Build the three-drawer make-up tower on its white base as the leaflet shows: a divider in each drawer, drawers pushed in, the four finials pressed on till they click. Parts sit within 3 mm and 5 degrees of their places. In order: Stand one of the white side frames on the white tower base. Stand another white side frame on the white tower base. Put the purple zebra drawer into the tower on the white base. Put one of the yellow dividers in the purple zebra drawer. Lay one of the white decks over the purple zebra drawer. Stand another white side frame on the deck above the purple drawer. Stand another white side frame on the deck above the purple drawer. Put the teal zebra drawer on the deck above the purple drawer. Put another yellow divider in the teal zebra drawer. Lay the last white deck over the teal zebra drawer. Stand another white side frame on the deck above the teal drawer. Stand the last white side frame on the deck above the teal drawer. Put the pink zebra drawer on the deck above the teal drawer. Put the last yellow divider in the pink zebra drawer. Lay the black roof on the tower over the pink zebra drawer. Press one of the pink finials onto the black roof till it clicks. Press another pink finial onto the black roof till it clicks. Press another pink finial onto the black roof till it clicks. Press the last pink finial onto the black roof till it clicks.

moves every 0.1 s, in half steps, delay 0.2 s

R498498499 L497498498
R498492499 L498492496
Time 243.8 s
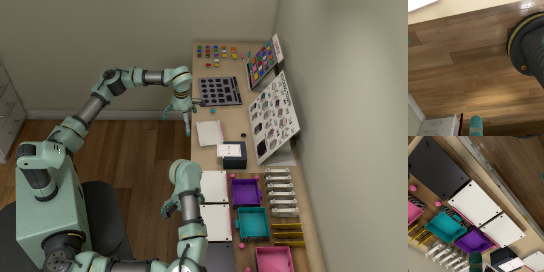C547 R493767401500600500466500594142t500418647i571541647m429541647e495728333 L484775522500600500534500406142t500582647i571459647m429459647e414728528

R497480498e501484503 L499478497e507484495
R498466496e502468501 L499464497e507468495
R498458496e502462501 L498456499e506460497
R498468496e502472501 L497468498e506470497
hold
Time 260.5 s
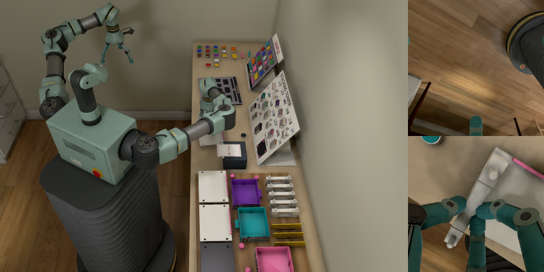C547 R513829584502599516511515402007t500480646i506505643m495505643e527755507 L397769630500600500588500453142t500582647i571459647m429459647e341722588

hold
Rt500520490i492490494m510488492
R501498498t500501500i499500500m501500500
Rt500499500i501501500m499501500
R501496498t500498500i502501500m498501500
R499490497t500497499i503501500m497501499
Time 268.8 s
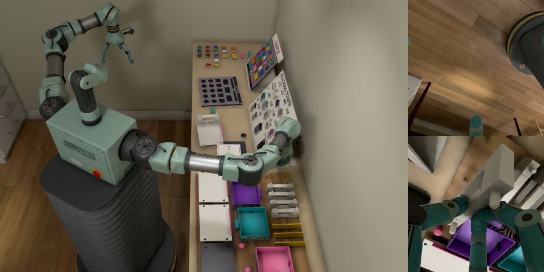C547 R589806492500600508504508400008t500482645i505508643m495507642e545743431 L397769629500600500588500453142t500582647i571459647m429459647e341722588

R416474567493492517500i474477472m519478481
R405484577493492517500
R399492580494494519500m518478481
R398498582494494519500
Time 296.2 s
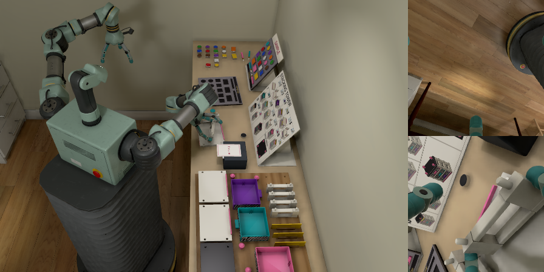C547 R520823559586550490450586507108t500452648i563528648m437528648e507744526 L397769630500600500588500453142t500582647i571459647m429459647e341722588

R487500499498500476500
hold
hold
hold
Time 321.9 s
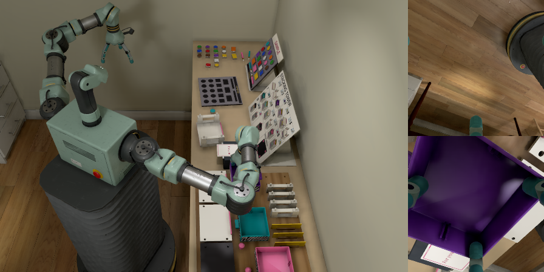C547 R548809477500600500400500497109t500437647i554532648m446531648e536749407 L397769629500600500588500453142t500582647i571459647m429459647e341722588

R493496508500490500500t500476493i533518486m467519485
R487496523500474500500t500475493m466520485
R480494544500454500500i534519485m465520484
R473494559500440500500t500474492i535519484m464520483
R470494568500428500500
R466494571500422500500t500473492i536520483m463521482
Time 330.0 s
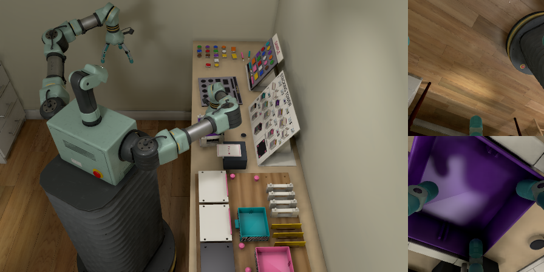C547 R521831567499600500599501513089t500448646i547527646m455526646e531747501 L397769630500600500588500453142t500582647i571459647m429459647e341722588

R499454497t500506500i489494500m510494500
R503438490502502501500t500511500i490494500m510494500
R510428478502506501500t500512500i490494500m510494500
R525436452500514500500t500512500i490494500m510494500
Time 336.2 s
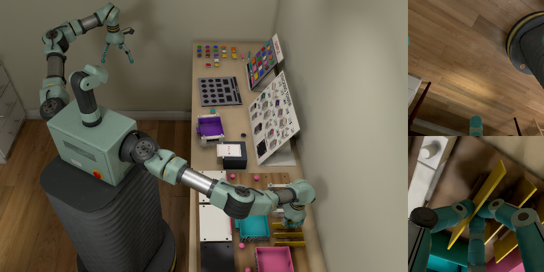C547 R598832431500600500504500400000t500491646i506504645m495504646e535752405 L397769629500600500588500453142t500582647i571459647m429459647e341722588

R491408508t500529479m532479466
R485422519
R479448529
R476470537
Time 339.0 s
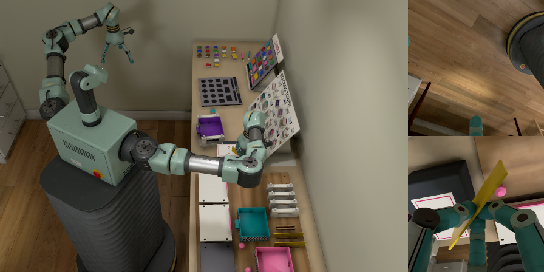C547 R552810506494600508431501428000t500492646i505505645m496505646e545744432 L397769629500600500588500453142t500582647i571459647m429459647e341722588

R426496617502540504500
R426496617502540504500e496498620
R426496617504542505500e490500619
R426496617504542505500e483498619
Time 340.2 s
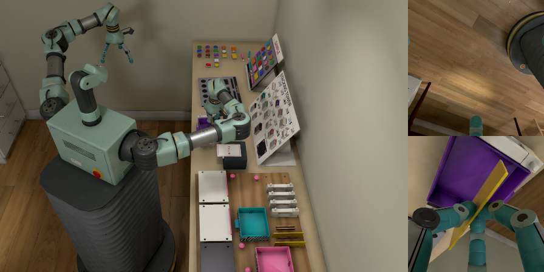C547 R517814564494599515401496487000t500492646i505505645m496505646e539746487 L397769630500600500588500453142t500582647i571459647m429459647e341722588

hold
hold
hold
hold
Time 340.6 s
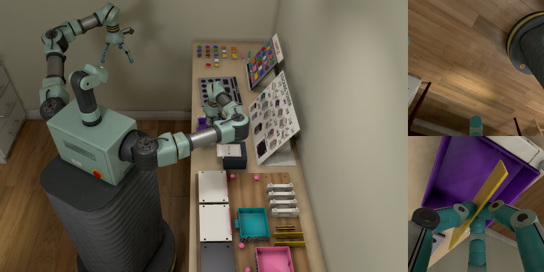C547 R516819565494599516401496488000t500492646i505505645m496505646e539749488 L397769629500600500588500453142t500582647i571459647m429459647e341722588

hold
R502498497
hold
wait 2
R499504497501500494500
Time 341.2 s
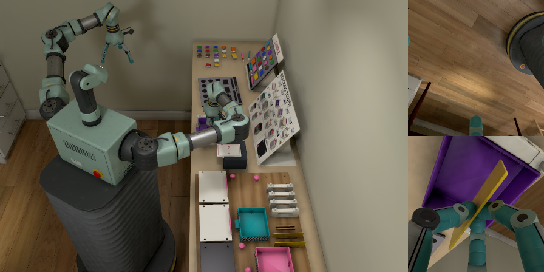C547 R517819565494599516401496488000t500492646i505505645m496505646e539749488 L397769629500600500588500453142t500582647i571459647m429459647e341722588

R499510497500500488500
R497514498
R498512496
R499510495
R500508493
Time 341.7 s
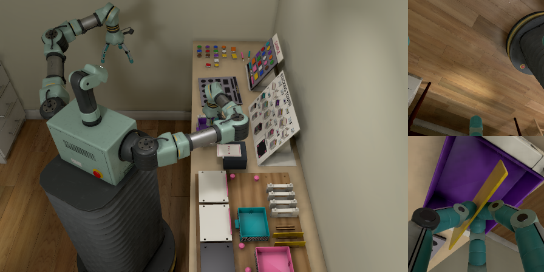C547 R517821565499599516401501488000t500492646i505505645m496505646e538749489 L397769629500600500588500453142t500582647i571459647m429459647e341722588

R501508494498500499500
R499508497496500500500
R499508502491500499500
R497506505488500498500
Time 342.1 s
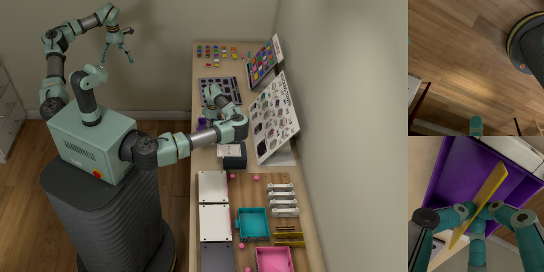C547 R517823564499599516401501488000t500492646i505505645m496505646e538750488 L397769629500600500588500453142t500582647i571459647m429459647e341722588

R498506503
R499504502
hold
R502500497
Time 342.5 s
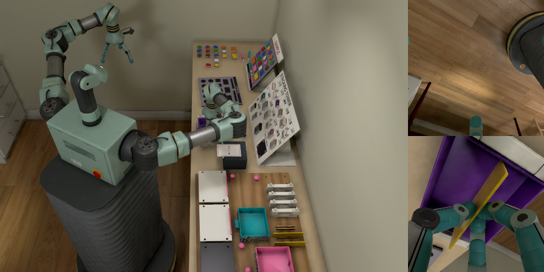C547 R517824565500600510401501488000t500492646i505505645m496505646e536750493 L397769630500600500588500453142t500582647i571459647m429459647e341722588

R504500498
hold
R503498499
R503498499500500500500
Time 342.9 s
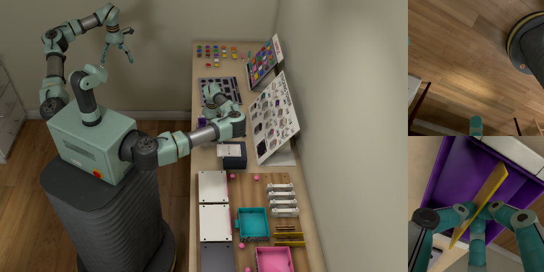C547 R517825565500600509401501488000t500492646i505505645m496505646e536751493 L397769629500600500588500453142t500582647i571459647m429459647e341722588

R501500498
R499502497
hold
hold
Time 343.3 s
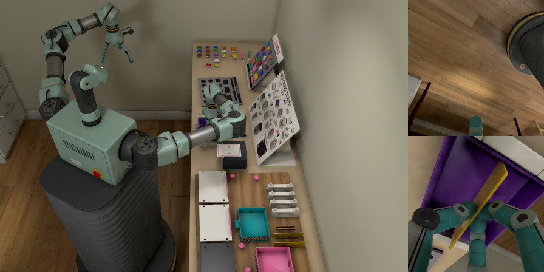C547 R517825565500600509401501488000t500492646i505505645m496505646e536751493 L397769629500600500588500453142t500582647i571459647m429459647e341722588

hold
hold
R499512497
R497526498
R497536498
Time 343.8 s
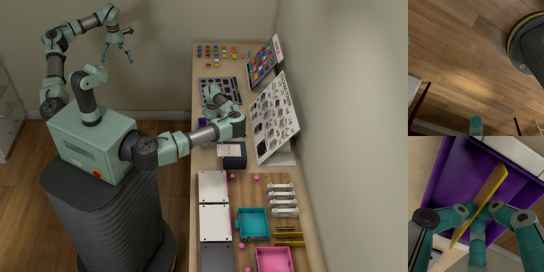C547 R517826565500600509401501488000t500492646i505505645m496505646e536751493 L397769629500600500588500453142t500582647i571459647m429459647e341722588

R497534498
R497524498
hold
hold
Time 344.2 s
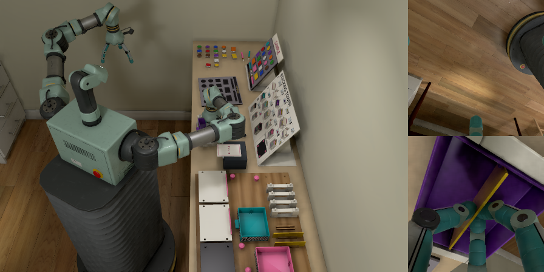C547 R517831565500600509401501488000t500492646i505505645m496505646e536754494 L397769630500600500588500453142t500582647i571459647m429459647e341722588

hold
hold
R499500497t500516491i482488486m519488485
Rt500499500i499500500m501500500
R499498497t500498500i501501500m499501500
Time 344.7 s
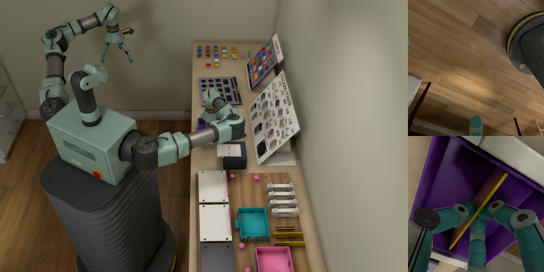C547 R517832565500600509401501488000t500492646i505505645m496505646e535755494 L397769629500600500588500453142t500582647i571459647m429459647e341722588

R499496497t500498500i502501500m498501500
R499490497t500497499i503501499m497501499
R499480497t500492500i507503500m492504500
R498464499t500487500i509504501m489505500
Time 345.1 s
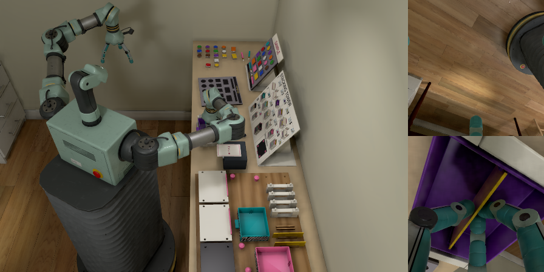C547 R517832565500600509401501488004t500489646i507506645m494506646e535755494 L397769629500600500588500453142t500582647i571459647m429459647e341722588

R499448497t500491501i509504502m490504501
R500428493501502498500
R500414484
R499422469i502501500
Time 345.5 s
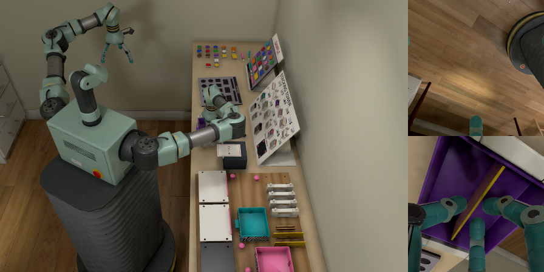C547 R517828565500600509401501488023t500478646i515510646m484510646e536752493 L397769629500600500588500453142t500582647i571459647m429459647e341722588

R501444459m499500500
R499470465i501500500
R500486479
hold
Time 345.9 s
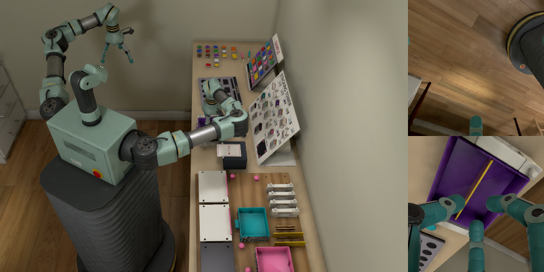C547 R517815561501600510401502489028t500477647i518511646m482511647e538745489 L397769629500600500588500453142t500582647i571459647m429459647e341722588

hold
R498498499
hold
hold
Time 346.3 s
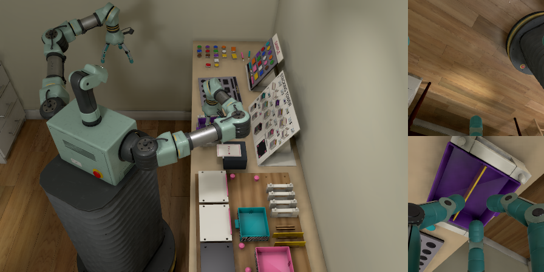C547 R517813559501600510401502489028t500477647i519511646m481511647e539744487 L397769629500600500588500453142t500582647i571459647m429459647e341722588

R499498474500486500500t500492500i507504500m492504500
R500500447498472499500t500484500i515508500m485508500
R502500416497454498500t500477500i521512500m479512500
R503500394497444498500t500474500i524514500m476514500
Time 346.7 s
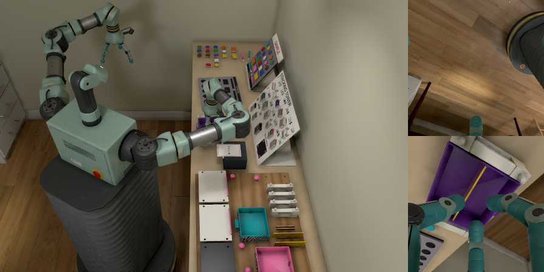C547 R517813558501600509401502487030t500476647i520512646m480512647e539744486 L397769629500600500588500453142t500582647i571459647m429459647e341722588

R502500379497436498500t500473500i525514500m475514500e524484410
R504502373497432498500t500475500i525515500m475514500
R502502372495430497500t500472499i525514499m475514499
R502502372495430497500t500473495i524514495m476514495
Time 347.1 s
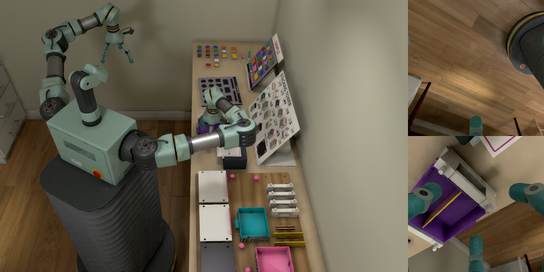C547 R517814541500600508410503457090t500446647i545526647m454526647e544742472 L397769629500600500588500453142t500582647i571459647m429459647e341722588

R501502374495430497500t500476492i521512491m479513491
R502502372495430497500t500487494i514508492
R500502371495428497500t500492496
R500502371495428497500t500496498
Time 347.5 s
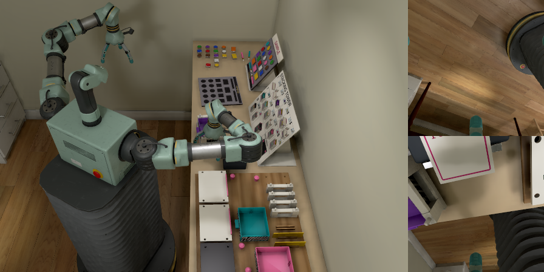C547 R518815519499600505436503423142t500413643i574543644m425543644e547741452 L397769629500600500588500453142t500582647i571459647m429459647e341722588

R501504374495430497500t500497498
R501508381495434497500t500500499
R500522403495444497500
R498536427497458498500
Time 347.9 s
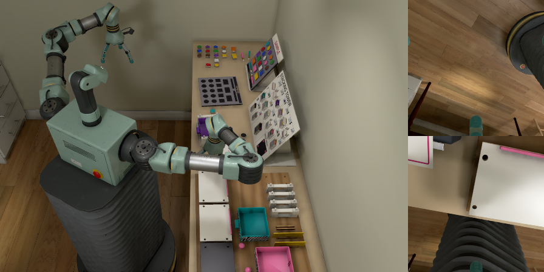C547 R519815496499600502475502403142t500404639i582547639m418548639e545744430 L397769629500600500588500453142t500582647i571459647m429459647e341722588

R499548458497476498500
R499548478
R500534493
R499516497500500500500
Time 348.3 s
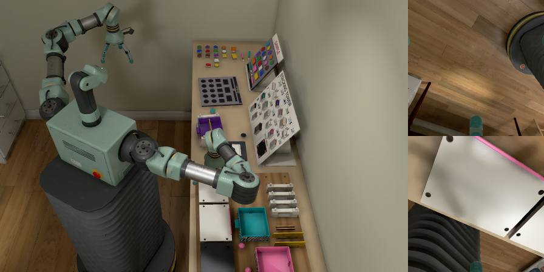C547 R519821482500600500503500400142t500405638i582547639m418548639e540748416 L397769629500600500588500453142t500582647i571459647m429459647e341722588

hold
hold
R497496498
R498500499
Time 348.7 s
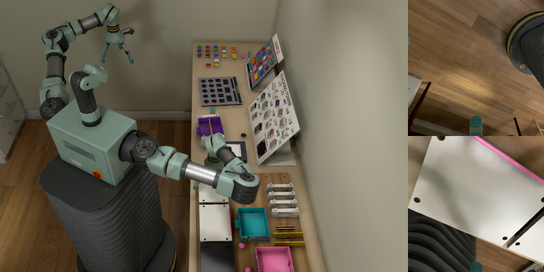C547 R519826481500600499504499400142t500405638i582547639m418548639e540749417 L397769629500600500588500453142t500582647i571459647m429459647e341722588

R497514501
R497532501502500501500
R496538500
R497536498
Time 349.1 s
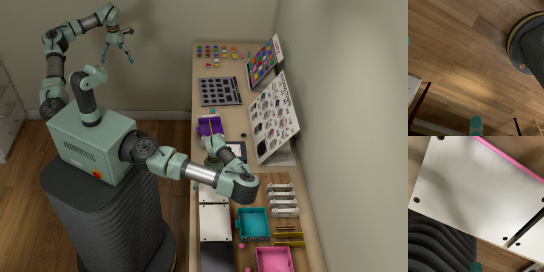C547 R519827481500600500504500400142t500405638i582547639m418548639e541749417 L397769629500600500588500453142t500582647i571459647m429459647e341722588

R497530498
R498526499
R498518499
R498508499
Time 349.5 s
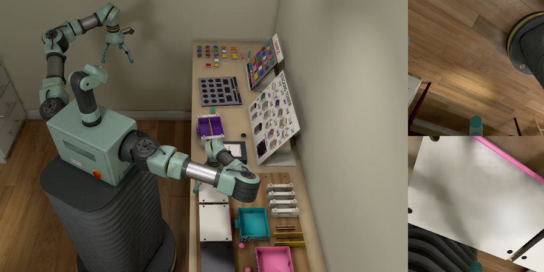C547 R519834481500600500504500400142t500405638i582547639m418548639e541750419 L397769629500600500588500453142t500582647i571459647m429459647e341722588

hold
hold
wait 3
R497496501
hold
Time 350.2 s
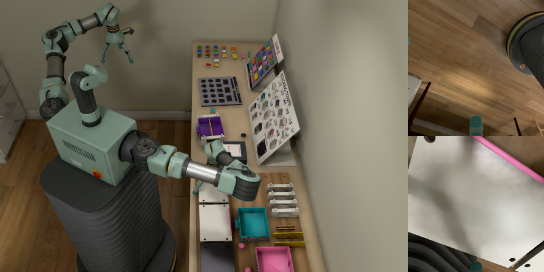C547 R518836481500600500504500400142t500405638i582547639m418548639e542750420 L397769629500600500588500453142t500582647i571459647m429459647e341722588

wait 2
Rt500504503i497499502m504498503
Rt500511507i491495507m510494507
Rt500511507i491495507m510494507
Rt500511505i491494506m510494505
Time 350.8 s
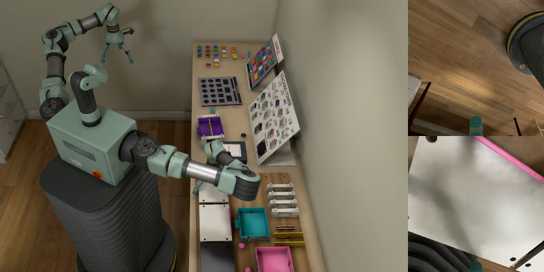C547 R518836481500600500504500400142t500406639i582547639m418547639e542750420 L397769629500600500588500453142t500582647i571459647m429459647e341722588

Rt500508503i489494504m510494503
Rt500506501i501501499m503498501
Rt500497499i495498502m503499502
Rt500502501i489494505m509495505
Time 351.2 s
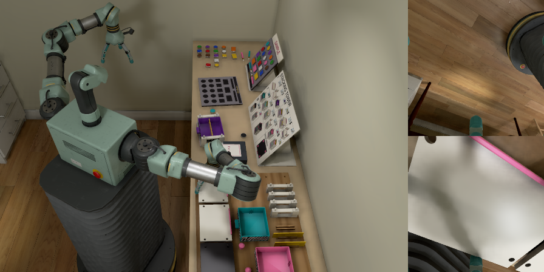C547 R518836481500600500504500400142t500418646i573542645m428541645e542750420 L397769629500600500588500453142t500582647i571459647m429459647e341722588

Rt500506502i481489507m516491506
hold
Rt500508502
R498490499i484493505
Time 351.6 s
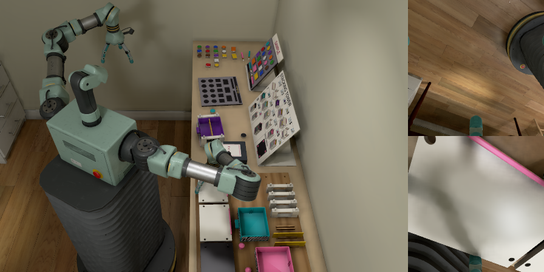C547 R518836481500600500504500400142t500418646i571540646m428540646e542750420 L397769629500600500588500453142t500582647i571459647m429459647e341722588

R498478499m516494505
R498464499
R498450499
R498432499
R499418502
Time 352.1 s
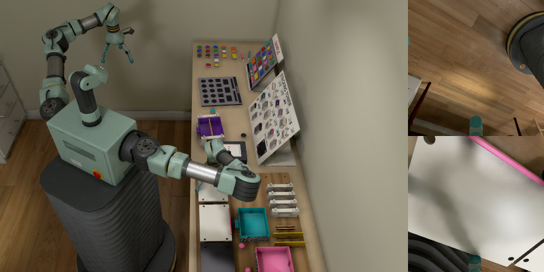C547 R518833482500600500504500400142t500419646i571540646m429539646e541750419 L397769629500600500588500453142t500582647i571459647m429459647e341722588

R498418512
R498432524
R497454537
R498474540
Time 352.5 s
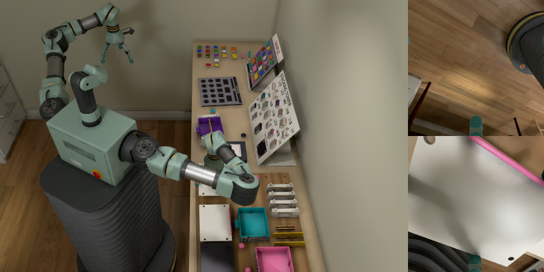C547 R518821482500600501504501400142t500419646i571540646m429539646e540748416 L397769629500600500588500453142t500582647i571459647m429459647e341722588

R497488529
hold
hold
Ri484494505m516495505
